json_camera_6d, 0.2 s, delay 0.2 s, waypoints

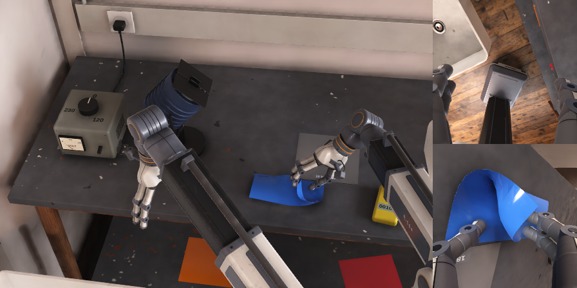R 241 106 1832, -58 64 50, -79 -31 -53, 47, tips 0 -33 146, 12 31 147, -12 31 147. L -125 128 1534, 6 68 73, 62 -59 51, 126, tips 0 75 145, 12 -74 147, -12 -74 147. Camera 1453, -6 -69 -73
{"right": {"position": [0.241, 0.106, 1.832], "rotation": [0.179, 0.703, -0.688, -0.791, -0.313, -0.526], "gripper": 0.047, "thumb": [0.000, -0.033, 0.146], "index": [0.012, 0.031, 0.147], "middle": [-0.012, 0.031, 0.147]}, "left": {"position": [-0.125, 0.128, 1.534], "rotation": [-0.779, -0.426, 0.461, 0.625, -0.593, 0.508], "gripper": 0.126, "thumb": [0.000, 0.075, 0.145], "index": [0.012, -0.074, 0.147], "middle": [-0.012, -0.074, 0.147]}}

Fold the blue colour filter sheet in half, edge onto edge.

{"right": {"position": [0.239, 0.110, 1.834], "rotation": [0.264, 0.685, -0.679, -0.809, -0.227, -0.542], "gripper": 0.048, "thumb": [0.000, -0.034, 0.146], "index": [0.012, 0.031, 0.147], "middle": [-0.012, 0.031, 0.147]}, "left": {"position": [-0.125, 0.128, 1.533], "rotation": [-0.773, -0.432, 0.465, 0.632, -0.588, 0.504], "gripper": 0.126, "thumb": [0.000, 0.075, 0.145], "index": [0.012, -0.074, 0.147], "middle": [-0.012, -0.074, 0.147]}}
